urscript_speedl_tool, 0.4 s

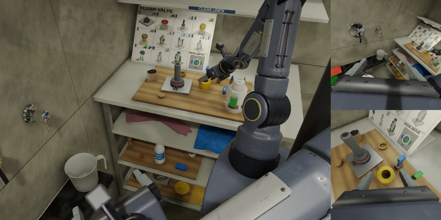R 183 635 1021, -46 71 54, 76 0 65, 76. L -103 412 269, -42 44 80, 83 -17 53, 110. Base. Camera 707, -1 63 78, 100 1 0

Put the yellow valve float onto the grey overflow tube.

speedl(in_tool([-0.048, -0.001, 0.076, 0.00, 0.00, 0.00]), a=5) # right
rq_move(78) # right
speedl(in_tool([0.000, 0.000, 0.001, 0.00, 0.00, 0.00]), a=5) # left
rq_move(0) # left
set_base([0.000, 0.000, 0.000])
